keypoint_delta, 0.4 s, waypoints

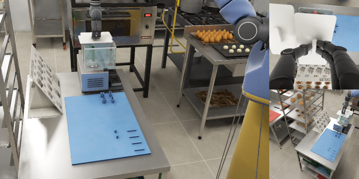R -199 634 1686, 0 100 -1, 25 -1 -97, 10, tips 0 -17 176, 15 16 178, -15 16 178. Base. Camera 1000, 3 51 86, 100 -6 0

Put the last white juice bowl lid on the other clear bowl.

R508509501502499492496500512t500517492i500486494m500486494 B500500499
